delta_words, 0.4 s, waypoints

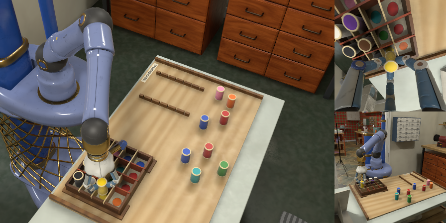R -141 1070 637, 1 100 -1, 23 -1 -97, 27, tips 0 -20 145, 19 11 146, -20 11 146. Base. Camera 1172, 4 75 66, 100 -6 0

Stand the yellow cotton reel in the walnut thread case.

R down 31 away 1 tipaway 0 close 15t500513493i480490489m519492490 B500500500
